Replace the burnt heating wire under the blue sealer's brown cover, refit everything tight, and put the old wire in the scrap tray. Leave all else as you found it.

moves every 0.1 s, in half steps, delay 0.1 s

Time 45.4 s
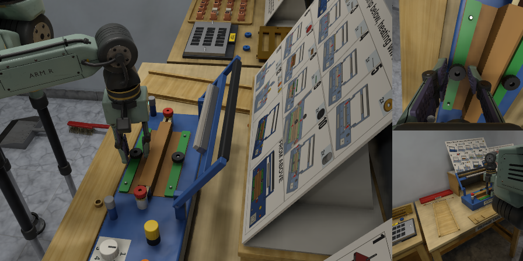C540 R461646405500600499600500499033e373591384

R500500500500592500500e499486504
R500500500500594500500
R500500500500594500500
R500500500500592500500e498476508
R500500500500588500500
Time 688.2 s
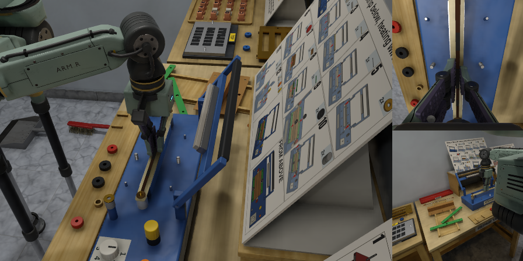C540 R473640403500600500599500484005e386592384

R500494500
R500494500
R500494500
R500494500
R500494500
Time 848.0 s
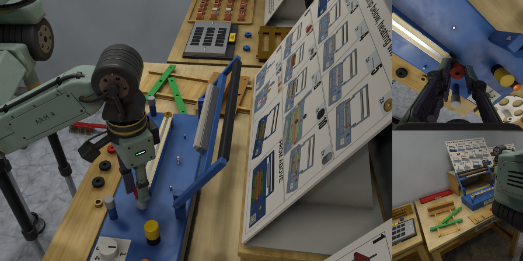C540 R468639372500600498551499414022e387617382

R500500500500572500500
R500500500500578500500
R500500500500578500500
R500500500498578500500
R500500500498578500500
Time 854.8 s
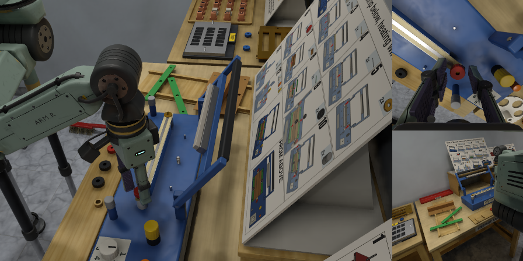C540 R468640372501600499552498414035e387618382

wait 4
R500500498500500500464
hold
R500500500
hold
hold
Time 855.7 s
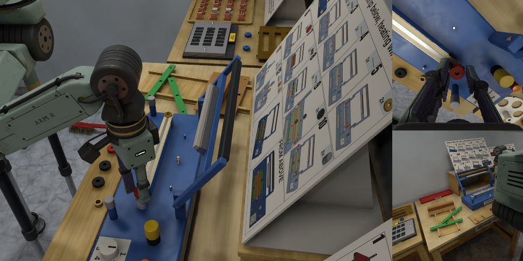C540 R468640372501600499552498414023e387618382

hold
hold
hold
hold
hold
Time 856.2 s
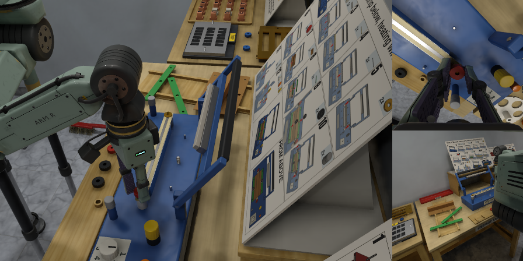C540 R468640372501600499552498414022e387618382

hold
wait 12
R500500500500518500500
R500500500500550500500
R500500500500574500500
R500498500500568500500
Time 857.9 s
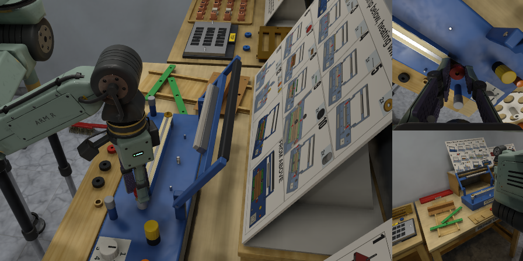C540 R468640372501600498537498407023e387618382

R500498500500548500500
R500498500500534500500
R500498500500528500500
R500498500498528500500
R500498500498530500500
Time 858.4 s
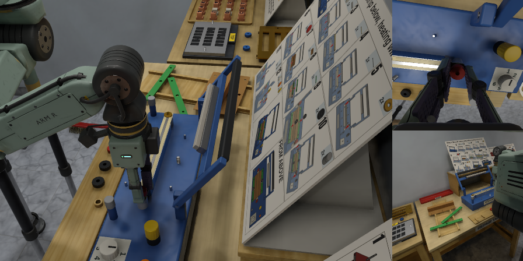C540 R468640372499600499495499400022e387617382

R500498500500528500500
R500498500500528500500
R500498500500530500500
R500500500500490500500
hold
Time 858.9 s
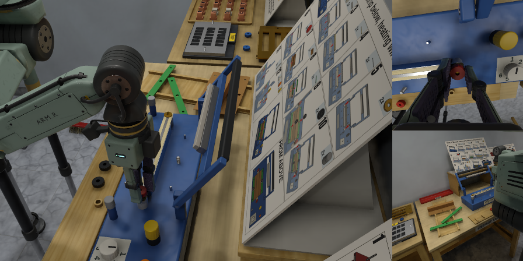C540 R468640372499600499470498405022e387617382

hold
hold
hold
R500500500500500500514
hold
hold
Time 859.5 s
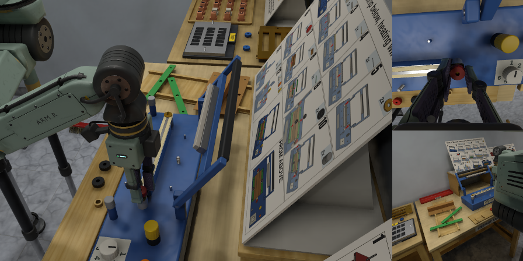C540 R468640372499600499478499402025e387617382

hold
hold
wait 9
R500500500500486500500
R500500500500462500500
R500500500500444500500
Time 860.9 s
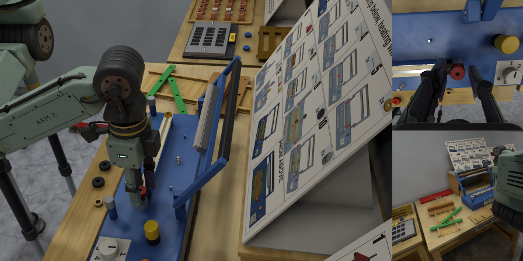C540 R468640372499600499483499402036e387617382

R500500500500438500500
R500500500500440500500
R500500500500438500500
R500500500500454500500
R500500500500478500500
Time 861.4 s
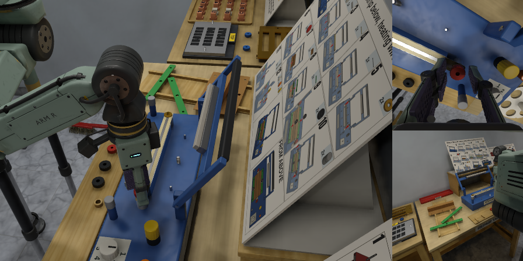C540 R468640372500600499538499407036e387618382

hold
hold
R502500500
hold
hold
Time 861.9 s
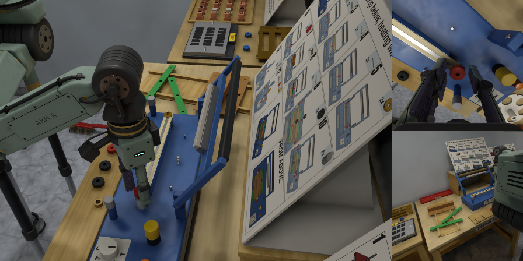C540 R468640372500600499547499412036e387618382

hold
R500500500500500500464
hold
hold
hold
hold
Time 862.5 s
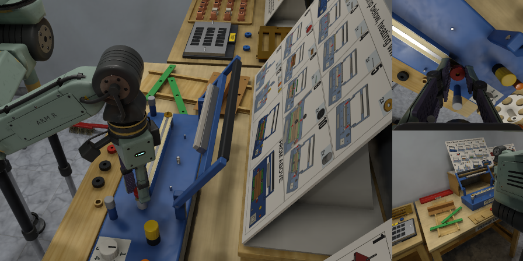C540 R468640372500600499547499412024e387618382

hold
hold
hold
hold
hold
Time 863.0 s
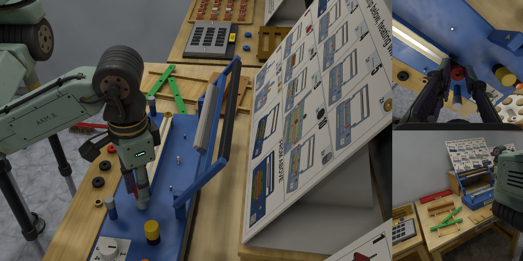C540 R468640372500600499547499411022e387618382

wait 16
R500500500500504500500
R500500500500514500500
R500500500500520500500
R500500500500522500500
R500500500500524500500
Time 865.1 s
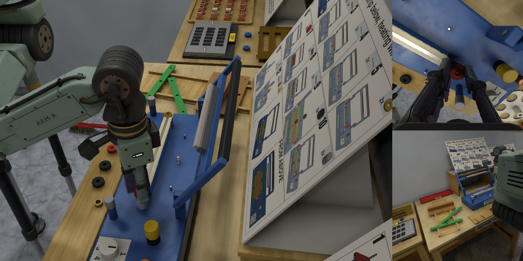C540 R468640372500600499538499408022e387618382

R502500500500526500500
R500500500500522500500
R500500500500492500500
hold
hold
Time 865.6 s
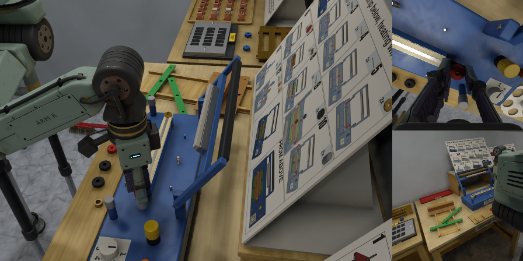C540 R468640372499600499531499405022e387618382

hold
hold
R500500500500498500515
R500500500500498500514
hold
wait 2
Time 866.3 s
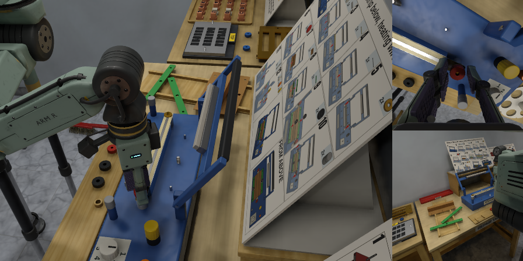C540 R468640372499600499532499405035e387618382

hold
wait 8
R502486500500500500504e496478499
R502474500
R500466500
R500466502500500500497e485432501
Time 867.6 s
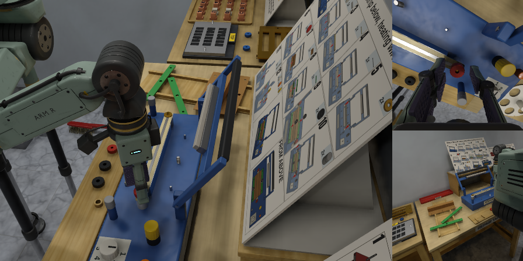C540 R468637372499600499532499405040e387614381

R494468509500494500500e471420504
R486472519500486500500e470440506
R481482533500480498500e468460507
R479492540500476500500e463464508
R475496548502474500500e465466509
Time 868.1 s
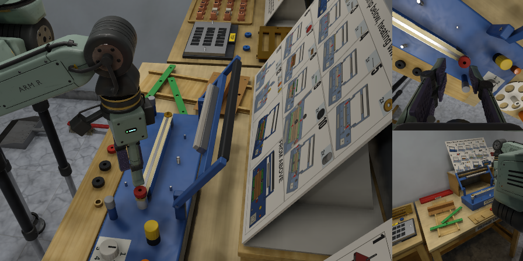C540 R466630376500600498541499409037e381599382

R476496552502472500500e463464510
R474500552502470500500e462458514
R472502553502470500500e461454518
R471500555502470500500
R473500556502470500500e476498507
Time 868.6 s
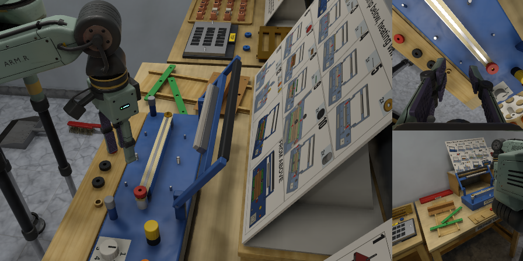C540 R459629390500600499564499423037e371588386

R475500558502468500500
R475500556502468500500e483502504
R473502556502468500500e477480511
R473504556502468500500e477476513
R473504558502468500500
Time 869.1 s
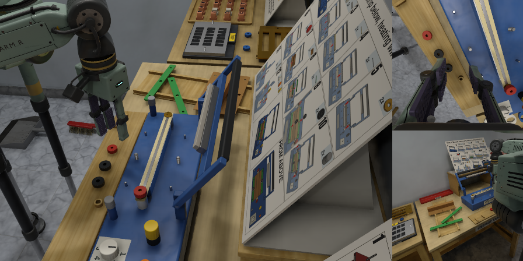C540 R452629406500600499584499445037e365586388

R471504555502470500500
R474510554502470500500
R475518550500470500500e495514497
R481530539500470500500
R488540526502474500500
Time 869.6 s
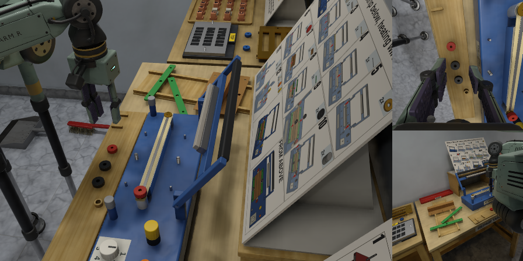C540 R444632421501600499596499472037e361588389

R495548513502484502500
R497550503502494502500e497524495
R498548502
R500544502
R502540500
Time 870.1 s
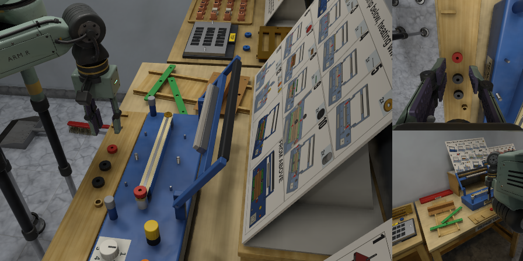C540 R442645424500600500599501485037e361595387

R502536500
R502532500e498512498
R502528502
R502518502
hold
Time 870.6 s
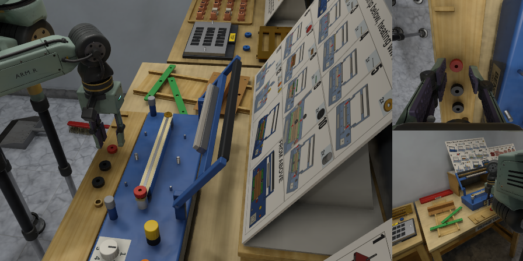C540 R443655425500600500599500485037e362600386

hold
hold
R500502500
R498504500
R498508500
R498510500
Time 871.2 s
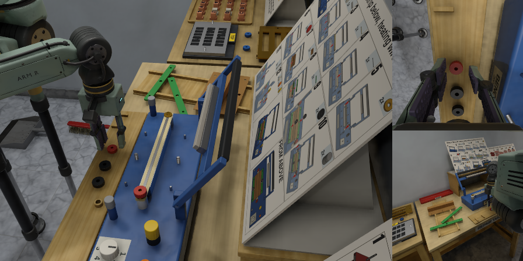C540 R443656425500600500599500485037e362600386

R498510500
R498510500
R498510500
R498508500
R498506500
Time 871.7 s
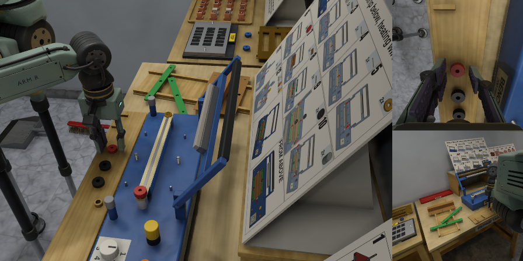C540 R442659425500600500599500485037e361602386

R498506500
R498504500
hold
hold
hold
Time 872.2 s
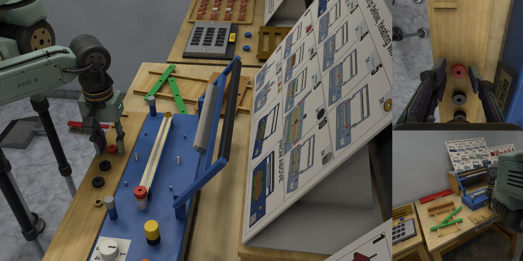C540 R442660425500600500599500485037e360603386

R500500500500500500482
hold
hold
hold
hold
hold
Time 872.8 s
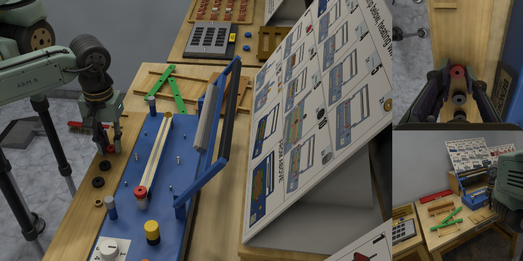C540 R442660425500600500599500485023e360603386

hold
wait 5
R500488500
R500476500
R502468500e500478502
R502464498
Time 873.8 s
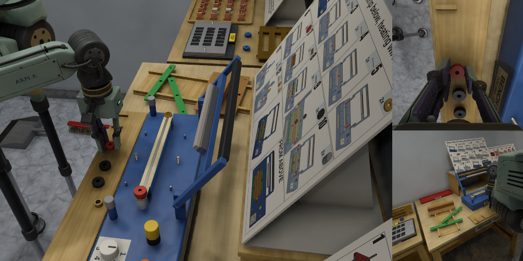C540 R442656425500600500599500485023e360602386

R502460500
R500456500
R500452500
R498450500500500500500e499474506
R500448500
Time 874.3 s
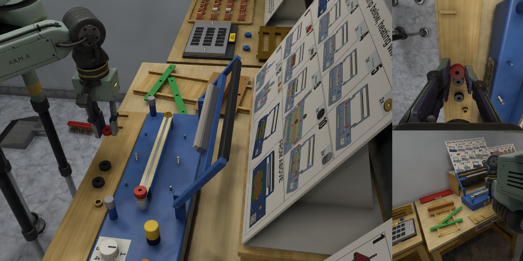C540 R442644425500600500599500485023e361596387

R504446501
R514450503e518470500
R523454507
R537464510
R549478511e552472495
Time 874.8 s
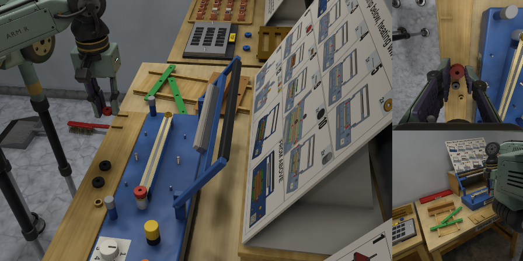C540 R446630426500600500599500485023e365588388

R555490512
R554498514
R555500512
R553500512e551484501
R550500513
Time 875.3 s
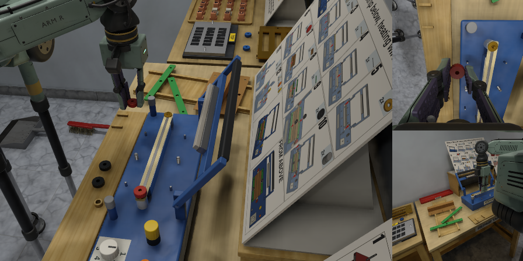C540 R460628429499600500599501485023e381582386

R546502514
R544502514
R541502511
R539500509e536492506
R535502508
